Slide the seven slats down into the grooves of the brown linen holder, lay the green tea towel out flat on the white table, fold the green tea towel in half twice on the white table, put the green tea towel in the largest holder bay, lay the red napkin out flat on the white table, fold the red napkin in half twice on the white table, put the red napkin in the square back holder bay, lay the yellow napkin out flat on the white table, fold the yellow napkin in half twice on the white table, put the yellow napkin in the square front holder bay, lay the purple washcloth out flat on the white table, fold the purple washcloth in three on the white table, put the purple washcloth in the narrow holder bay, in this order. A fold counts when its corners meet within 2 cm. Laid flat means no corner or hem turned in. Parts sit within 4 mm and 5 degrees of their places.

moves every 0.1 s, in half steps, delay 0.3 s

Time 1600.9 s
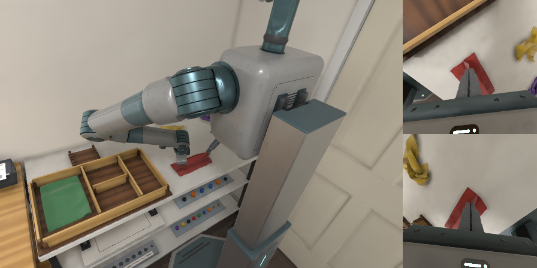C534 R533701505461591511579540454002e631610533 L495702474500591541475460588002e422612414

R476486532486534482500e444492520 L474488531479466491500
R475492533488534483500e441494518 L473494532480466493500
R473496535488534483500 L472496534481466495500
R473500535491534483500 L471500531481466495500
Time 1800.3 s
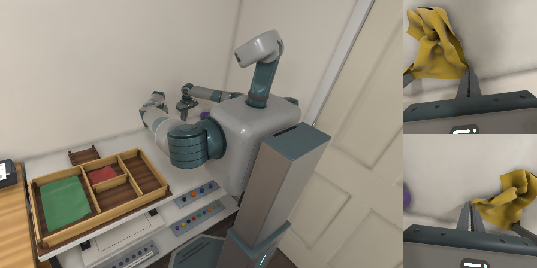C534 R492706586495600506428500431007e571632544 L449710568495597524412507453002e460626467

R500446497e490450497 L502446494e514450505
R500446497e490450497 L500446493e514450505
R501448496e490450497 L500448493e515448507
R501448496e490450497 L500446493e515448507
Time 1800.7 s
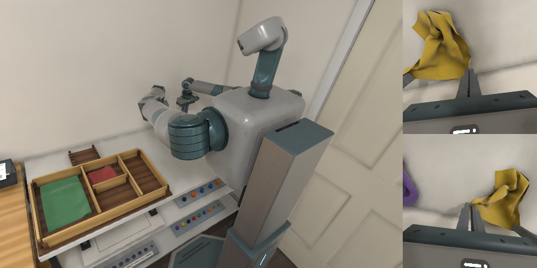C534 R492697586495600506428500431007e571623544 L449700567495597524412507453002e459617467

R500446497e490448497 L502444494e514446505
R500448497e490450497 L502446494e515448507
R500446497e490450497 L502446494e515448507
R501448496e490450497 L500446493e515448507
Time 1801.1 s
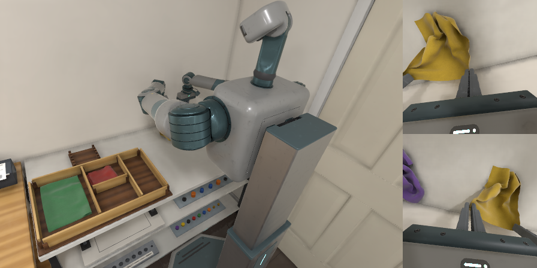C534 R492690586495600506428500431007e572615544 L449693567495597523412507453002e459609467

R501446496e490448497 L500444493e515446507
R501444496e490446497 L500444493e515444507
R500442497e490446497 L500442493e515444507
R500444497e488448496 L500444493e515444507
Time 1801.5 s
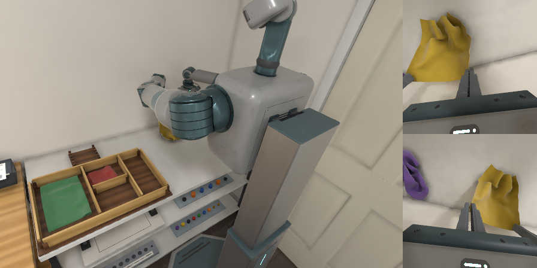C534 R492681586495600506428500431007e571606544 L449684567495597523412507453002e459600467

R500452497e488450496 L502452494e521448509
R501466496e486460495 L500464493e526456509
R501480496 L502478494
hold
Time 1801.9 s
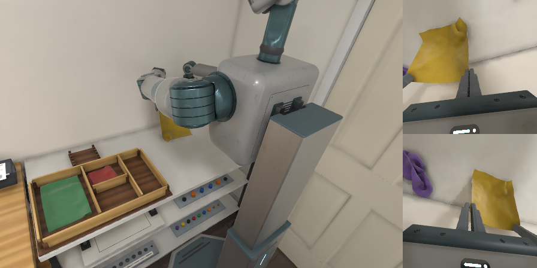C534 R492671586495600506428500431007e572597544 L449674567495597523412507453002e459591467

R500494497
hold
hold
hold
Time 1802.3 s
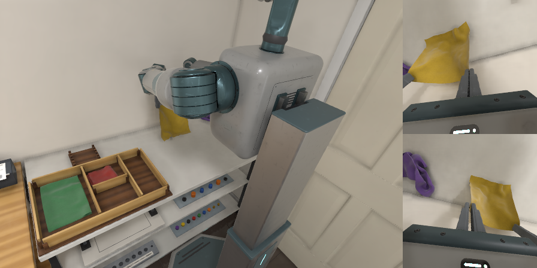C534 R492667586495600506428500431007e571592544 L449670567495597524412507454002e461586467

hold
hold
hold
hold
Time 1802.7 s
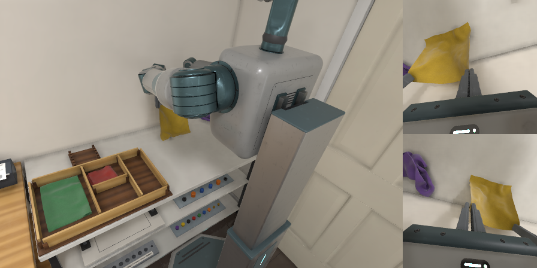C534 R492667586495600506428500431007e571592544 L449670568495597523412507453002e461586467

R501490496 L501488488499502502500
R502484494500496500500 L504478485498504503500
R505472494500494500500 L505464476496506505500
R507462490498490499500 L506452469494508505500
R508456489498486499500 L507446465492510504500
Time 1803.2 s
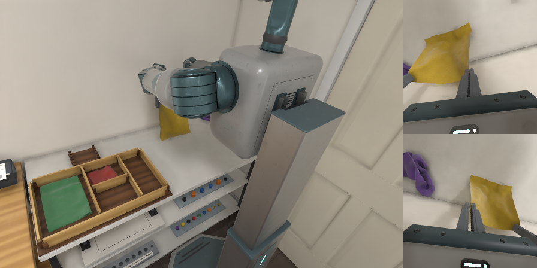C534 R492667586495600506428500431007e571592544 L449670568495597523412506454002e461586467

R509454484498482496500 L508444460489514504500
R509460482498476496500 L509452459489520504500
R507466478498472496500 L510460457489526504500
R506476472498466496500 L508472453488532503500
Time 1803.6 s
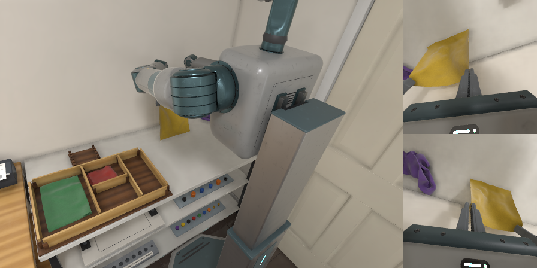C534 R493662585495600505432500427007e573590545 L450663564493598521410502457002e454584464

R504480468498462496500 L509478452489536502500
R505484466498458496500 L509482452489538502500
R505484466498458496500 L511482453489538502500e480486490
R505484466497458498500 L508482453488538503500
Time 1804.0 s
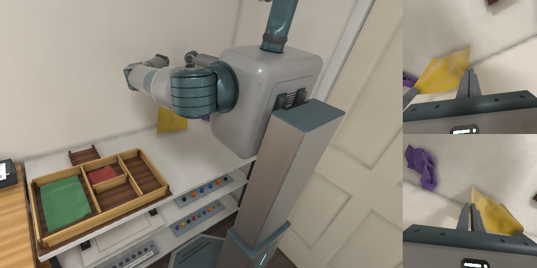C534 R494656583496600503444501417007e575588547 L452657558492598516405498470002e447581461

R505482466497460498500 L508482453488538503500
R507484465497460498500 L509486452489538502500
R508488463500458497500 L510488450490540500500
R509492459500458497500 L512492449492540501500
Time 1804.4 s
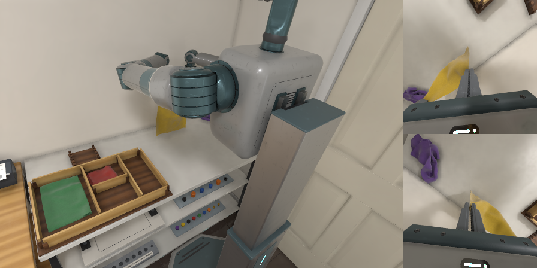C534 R495654578498600502465501406007e576586547 L453654551494599511400495492002e442580458

R511494453500458497500 L513494447493540500500
R513496450498458499500e515498504 L516498447494542501500
R513498450500458500500e516498505 L515500444494542498500
R513500450500460500500 L517500445496542499500
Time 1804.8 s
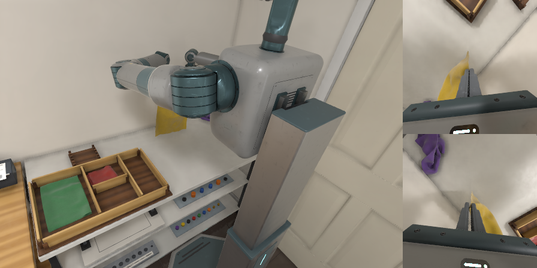C534 R496652573499600501486500401007e579586548 L455652544495600507401494512002e437579455

R515500451500460500500 L515500444496542499500e473498477
R515498451498460499500 L517500445496542499500
R515500451498458499500 L515500444494542498500
R515500451498458499500 L517500445494540498500
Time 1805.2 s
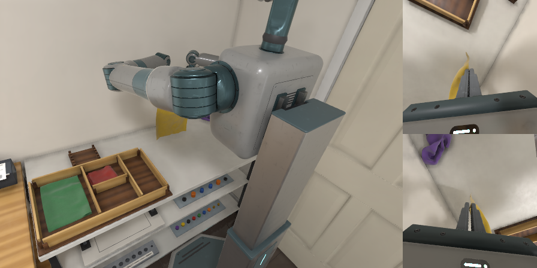C534 R498652564499600501513501401007e582586549 L458652534496600505408495539002e432579450

R515500451500458500500 L516500447496540499500
R515500451500460500500 L514500448496540499500
R512500454500462500500 L514500453496538499500
R511500463500470500500 L512500461497530498500
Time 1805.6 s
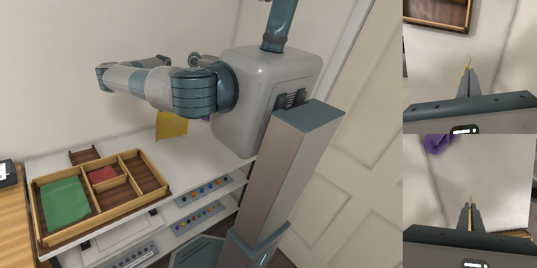C534 R500652557500600500537500407007e586586549 L460653525498600503420496560002e427579445

R508498473498478499500 L509500469497522498500
R505498484 L505498481498512499500
L503498490
R501498496500498500500
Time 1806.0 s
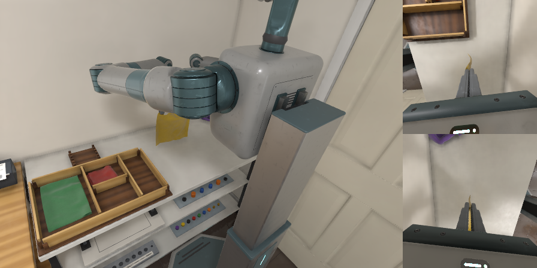C534 R502653550499600501556501417007e588586549 L463653518498600501435498576002e424579442

hold
hold
hold
hold
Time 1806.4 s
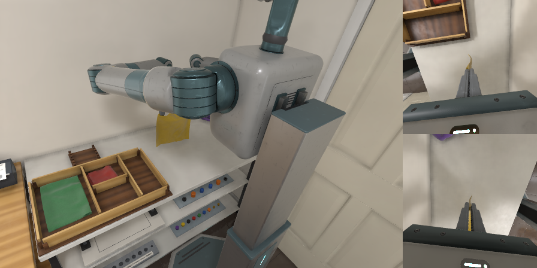C534 R503653548500600500561500420007e588586549 L464653516499600501439499579002e423579441

hold
L501498498
hold
hold
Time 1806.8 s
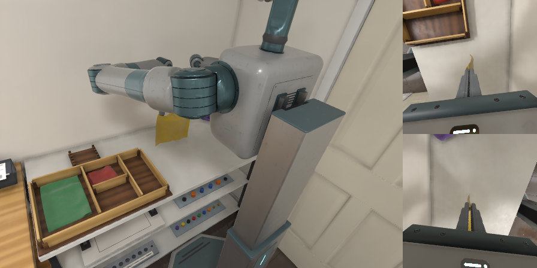C534 R503653548500600500561500421007e588586549 L464653516499600501439499579002e423579441

hold
hold
hold
hold
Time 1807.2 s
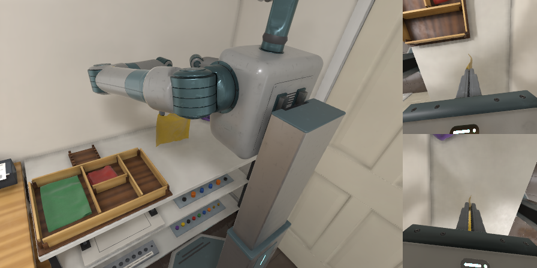C534 R503653548500600500561500421007e588586549 L464653516499600501439499579002e423579441

hold
hold
hold
hold
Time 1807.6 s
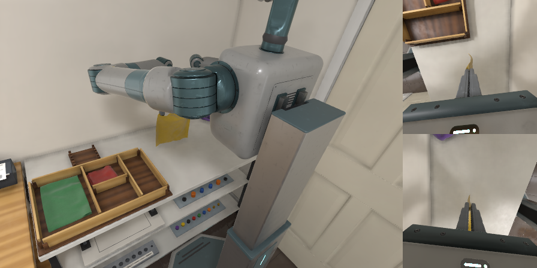C534 R503653548500600500561500421007e588586549 L464653516499600501439499579002e423579441

hold
hold
hold
hold
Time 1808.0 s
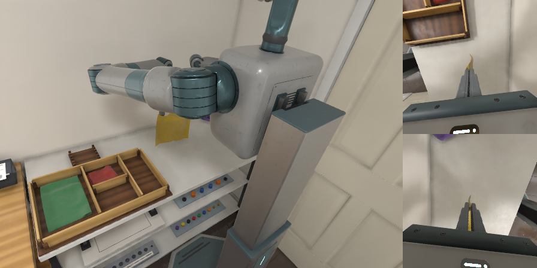C534 R503653548500600500561500421007e588586549 L464653516499600501439499579002e423579441

hold
hold
R502502494502500501500 L502502494
R506508489 L504508491502502501500
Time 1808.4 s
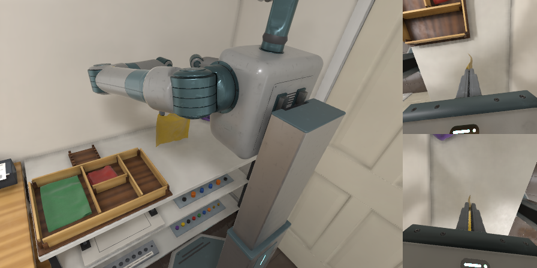C534 R503653548500600500561500421007e588586549 L464653516499600501439499579002e423579441

R509516482503500502500 L509516484503502502500
R513524477505500504500 L514524478505500504500
R516530472506500505500 L519528472506500505500
R521532466506500505500 L521532469508500506500
R525532461508500506500 L525532464508500506500
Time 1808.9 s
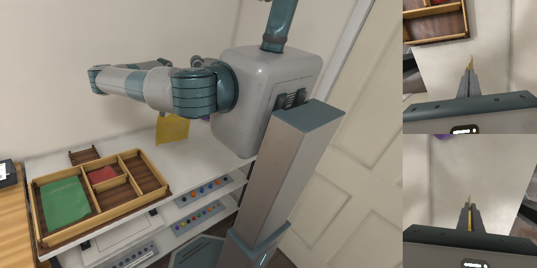C534 R504654547499600501561501421007e590587549 L464654515499600501439498580002e423580440

R526532459510500507500 L528532461510500507500
R527532458511500508500 L529532459510500507500
R529532459511500508500 L529532459511500508500e495522484
R530534457511500508500 L529534459511500508500
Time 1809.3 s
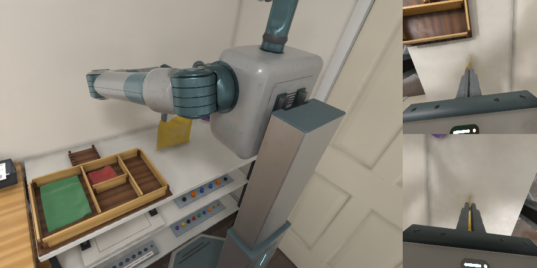C534 R506659543497600504561505421007e594591548 L467659511496600505439494579002e422584438

R530536457511500508500 L529536459511500508500
R528538456511500508500 L529536459512500507500
R530538457511500508500 L529538459512500507500
R529538459511500508500e529526485 L529540459511502508500
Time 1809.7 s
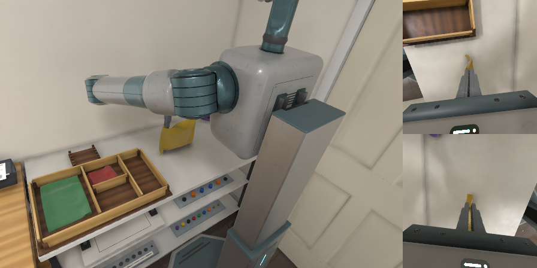C534 R511665536492599510560513421007e600596546 L472665505491599511440486579002e421588435

R529540459511500508500 L530540457511502508500
R529540459511500508500 L530540457511500508500
R530542457511500508500 L530540457513500510500
R530540457511500508500 L529540459513500510500
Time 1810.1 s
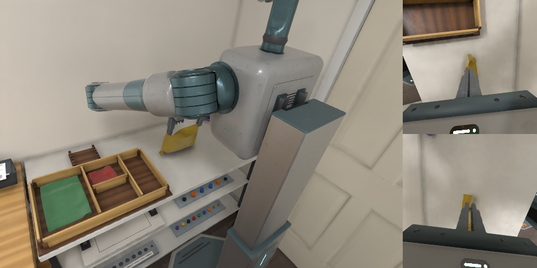C534 R517672529486597518559523423007e606601544 L477672498486597518441477577002e422594432

R529540459511500508500 L530538460513500510500
R528538461513500510500 L528538461511500508500
R526538462511500508500 L528538461511500508500
R526538462511500508500 L525540461511500508500
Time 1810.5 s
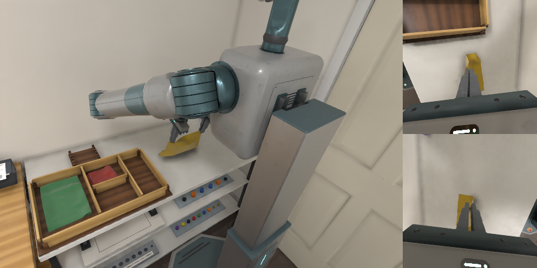C534 R521678523482596523558530424007e611606540 L482678492481595524442470576002e424601430

R526538462511500508500 L526540462511500508500
R526538462511500508500 L526540462511500508500
R526538462513500510500 L526538462514500508500e526540489
R525538464512500507500 L526538462514500508500e527540488
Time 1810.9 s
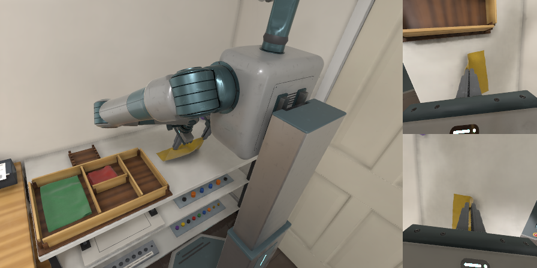C534 R526686516476592530556538426007e616613536 L487686485476592531444461573002e428609428

R524536463512500507500 L525536464511500508500
R522534464510500507500 L523536467510500507500
R523532467510500507500 L521534469508500506500
R520532470508500506500 L519532472508500506500
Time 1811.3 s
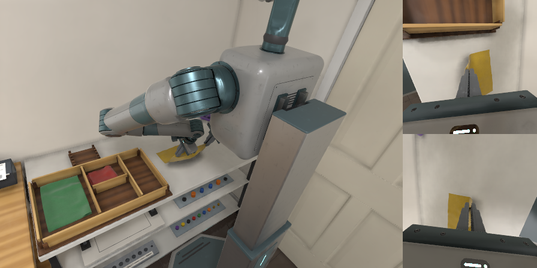C534 R531693510472589536554546429007e620619530 L491693479471588537446453570002e433616426

R519530472508500506500e510520477 L519528472508500506500
R518528473508500506500 L518528473508500506500
R518528473506500505500 L518528473506500505500
R518528473506500505500 L518530473506500505500
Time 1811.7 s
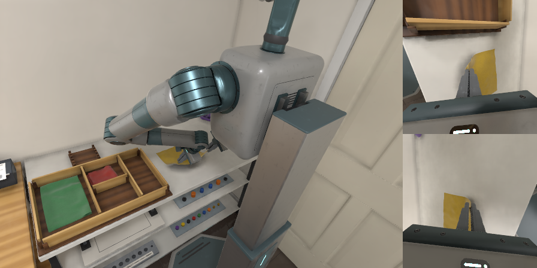C534 R535699505468585541552552432007e624624525 L495699474468585541448448568002e437623423

R518528473506500505500 L519528472506502505500
R517526475506500505500 L518526473506500505500
R517524475505500504500 L517524475508500503500
R515522477505500504500 L515522477506500502500
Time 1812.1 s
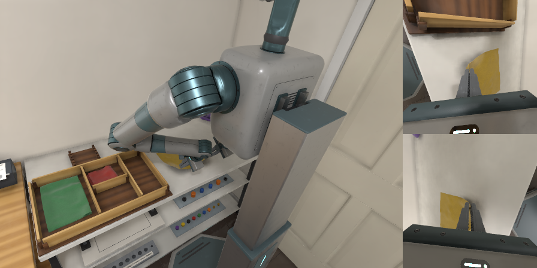C534 R537703502466583544550556434007e625627521 L498703471465583544450444566002e442628421

R514520478 L514520478
R513518480503500502500 L513518480503500502500e515514497
R512516481504500501500 L513516480503500502500
R511512483 L509514484503500502500
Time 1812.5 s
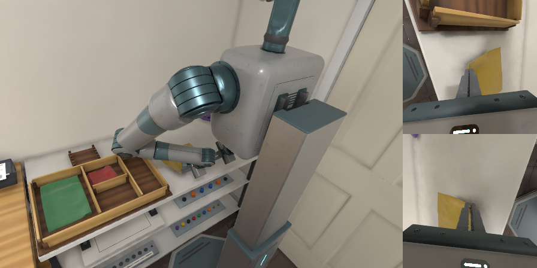C534 R540708497464580547548559436007e628631516 L501708466463580548451440563002e445633418

R508508486503500502500 L507510488
R504504491502500501500
hold
hold
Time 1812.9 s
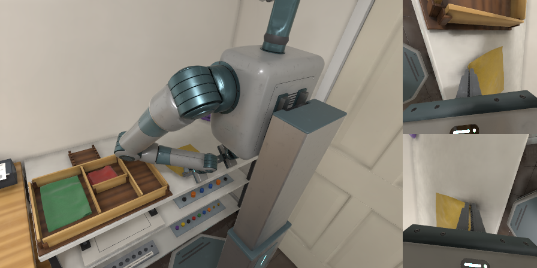C534 R543711494463579549548561437007e629633513 L503712463462579549452438562002e448635417

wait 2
L498498496
hold
R502498497 L496498492
L494500491
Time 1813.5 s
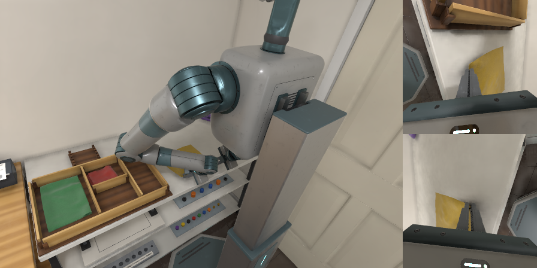C534 R543712494463579549548562437007e629633513 L504712463462578549452438562002e449636417

L493500490
R501500496 L491500488
R501500496 L491500486
R501500496 L491500486
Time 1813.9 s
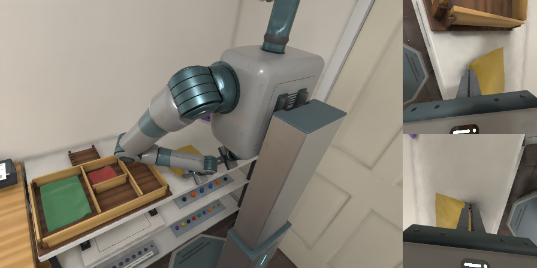C534 R543712493463579549548562437007e629633513 L503712462462578549452438562002e448636416

hold
L496498492
hold
hold
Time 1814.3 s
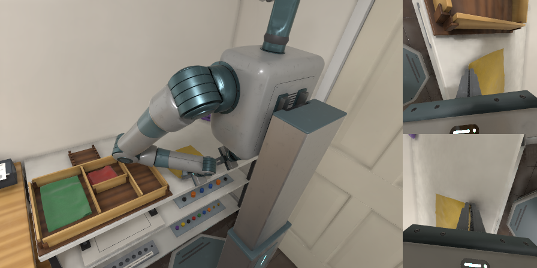C534 R544712493463579549548562437007e629634512 L502713460462578549452438562002e447636415

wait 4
R498496499500500500503 L498498499502500501514
R497496500 L499496502502500501508
R498494503500500500506 L498494503500500500512
R496494505 L496494505500500500500
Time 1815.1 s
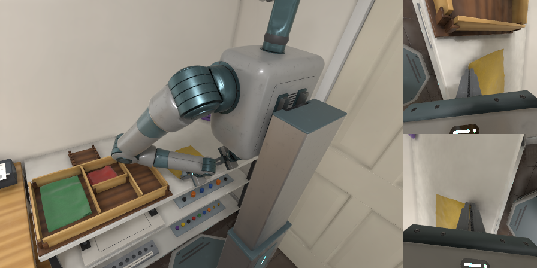C534 R544712493463579549548562437007e629634512 L501712459462578549452438562002e446636414

R496492505500500500505 L495492506500500500504
L496492502
R500492500 L497492498
R505492494 L502492491
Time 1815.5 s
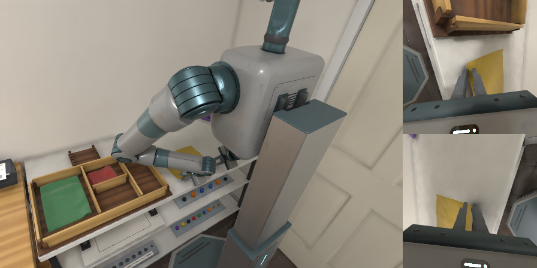C534 R543712494463579549548562437016e629633513 L501712460462578549453438562016e446635415

R510490487 L505492484
R515490481e504500498 L509492479
R517490478502500501504e505500496 L511492476500500500505
R517490478 L512490474
